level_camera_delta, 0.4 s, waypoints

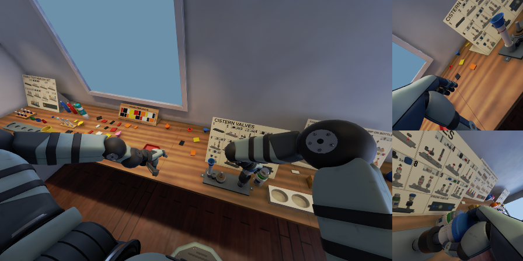R 252 572 319, 0 100 0, 93 0 36, 31, tips 13 18 104, 18 62 105, 4 61 104, -10 59 103. L -175 559 344, 0 100 0, -36 0 -93, 81, tips 13 10 103, 18 -89 104, 3 -89 105, -11 -90 102. Base. Head 16 44. Camera 751, 0 70 72, 100 0 0

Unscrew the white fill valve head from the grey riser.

R501500501500476500482t502521494i499486497m500493498r500496500 L500500500 B500500500
